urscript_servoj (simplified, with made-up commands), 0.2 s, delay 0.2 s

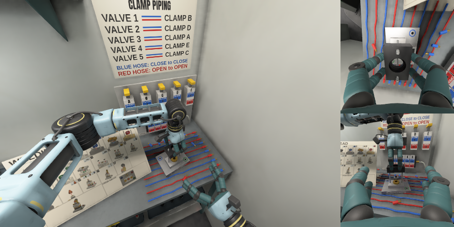R joints -38 37 -22 135 11 9 91, 357 -65 1011, 77 64 7, 64 -77 0, 112, tips 19 -66 131, 19 66 131, -19 66 131, -19 -66 131. L joints 82 23 -86 90 -97 90 108, 480 48 989, 0 -1 -100, 75 66 -1, 47, tips 19 32 130, 19 -31 131, -19 -31 131, -19 32 131. Torso joints 757. Base. Camera 138 13 1469, 77 12 -62, 16 -99 0
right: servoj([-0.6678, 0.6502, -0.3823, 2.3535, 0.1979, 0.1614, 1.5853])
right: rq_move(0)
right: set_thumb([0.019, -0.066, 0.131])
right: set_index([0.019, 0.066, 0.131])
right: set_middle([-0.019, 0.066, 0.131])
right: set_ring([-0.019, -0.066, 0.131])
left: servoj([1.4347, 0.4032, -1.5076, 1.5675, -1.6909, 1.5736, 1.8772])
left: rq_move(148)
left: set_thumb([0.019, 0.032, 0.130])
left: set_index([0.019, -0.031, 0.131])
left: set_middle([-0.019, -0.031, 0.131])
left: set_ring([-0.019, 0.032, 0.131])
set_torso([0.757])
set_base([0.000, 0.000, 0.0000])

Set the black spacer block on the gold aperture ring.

left: servoj([1.4157, 0.3978, -1.5216, 1.5576, -1.7086, 1.5518, 1.8745])
left: rq_move(181)
left: set_thumb([0.019, 0.006, 0.123])
left: set_index([0.019, 0.012, 0.111])
left: set_middle([-0.019, 0.012, 0.111])
left: set_ring([-0.019, -0.011, 0.111])
set_base([0.000, 0.000, 0.0001])
